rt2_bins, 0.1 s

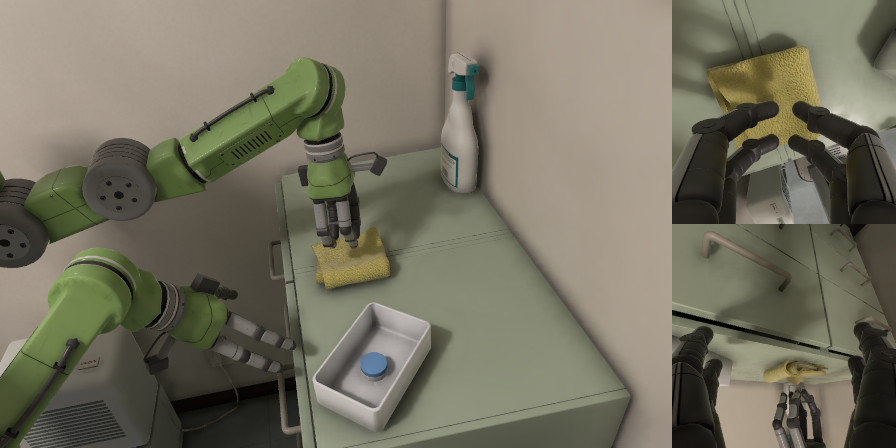R 473 66 1, 53 35 -77, -55 84 0, 126, tips 18 -74 147, 18 74 147, -18 74 147, -18 -74 147. L 640 199 34, 5 -13 -99, -30 -95 11, 11, tips 19 15 145, 18 -13 144, -18 -12 144, -18 12 144. Camera 583 -473 556, 6 80 -59, 98 -15 -11

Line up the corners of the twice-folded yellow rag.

0 128 128 128 128 128 128 0 128 128 128 128 128 128 128 128 128 128 128 128 126 130 127 134 123 116 218 128 135 131 128 118 133 128 118 133 128 138 133
